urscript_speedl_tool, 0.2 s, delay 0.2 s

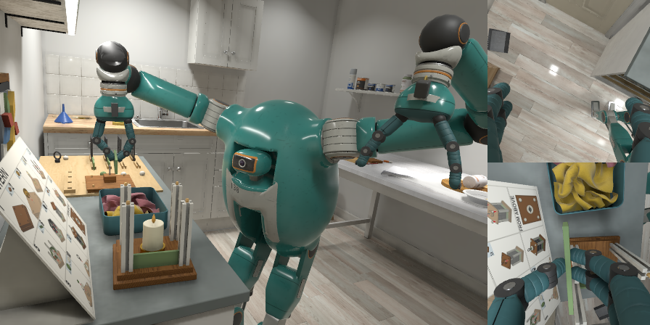R -303 205 810, 3 100 2, 93 -4 38, 0, tips 0 -10 145, 12 8 146, -12 8 146. L 290 112 544, -18 95 -23, -79 0 62, 126, tips 0 75 145, 12 -74 147, -12 -74 147. Base. Camera 451, 2 23 97, 100 -10 0

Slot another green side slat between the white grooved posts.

speedl(in_tool([-0.192, 0.036, 0.007, 0.00, 0.00, 0.00]), a=5) # right
rq_move(254) # right
set_thumb([0.000, 0.000, 0.000]) # right
set_index([0.000, 0.000, 0.000]) # right
set_middle([0.000, 0.000, 0.000]) # right
speedl(in_tool([0.000, 0.000, 0.000, 0.00, 0.00, 0.00]), a=5) # left
rq_move(0) # left
set_thumb([0.000, 0.000, 0.000]) # left
set_index([0.000, 0.000, 0.000]) # left
set_middle([0.000, 0.000, 0.000]) # left
set_base([0.000, 0.000, 0.00])
